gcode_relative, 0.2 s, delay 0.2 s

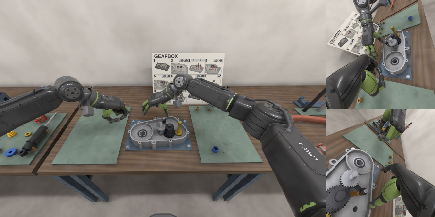R 567 37 72, 8 6 -99, 8 99 7, 96, tips 15 -12 123, 24 106 124, 7 106 125, -10 40 66, -21 39 59. L 480 187 119, -1 0 -100, -58 81 0, 0, tips 18 -35 106, 19 -56 108, 6 -44 68, -10 -41 61, -21 -41 55. Base. Head 0 43. Camera 106 2 539, 73 0 -68, 0 -100 0

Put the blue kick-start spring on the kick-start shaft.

T1 G91 G1 X-4.7 Y-13.4 Z26.3 A-0.1 B0.5 C-4.8 S84.0
T1 M100 (thumb) -0.9 0.2 -1.6
T1 M100 (index) -0.1 -4.3 -0.6
T1 M100 (middle) 0.0 -4.5 0.0
T1 M100 (ring) 0.5 0.1 0.7
T1 M100 (little) -0.6 -0.1 1.5
T2 G91 G1 X0.0 Y0.0 Z0.0 A0.0 B0.0 C0.0 S0.0
